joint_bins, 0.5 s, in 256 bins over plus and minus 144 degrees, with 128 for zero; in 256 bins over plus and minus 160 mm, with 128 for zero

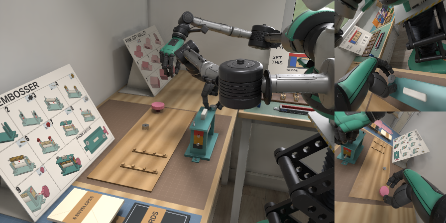R joints 69 66 -44 86 103 -78 -47, 552 -340 913, 0 1 -100, 50 87 1, 28, tips 15 25 124, 23 69 126, 6 68 126, -10 40 66, -21 39 60. L joints 97 2 -89 74 121 -84 -83, 394 -134 863, 1 1 -100, 89 46 1, 29, tips 16 -24 124, 24 -69 125, 6 -67 125, -10 -41 61, -21 -40 55. Torso joints 180. Base. Camera 459 859 1295, 9 -90 -42, -99 -10 1

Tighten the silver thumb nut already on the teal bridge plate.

128 128 128 128 128 128 128 75 128 128 128 128 128 128 128 128 128 128 128 128 128 128 128 138 141 117 152 110 161 187 77 128 126 128 128 129 128 128 127 129 128 129 132 128 129 131 130 128 128 128
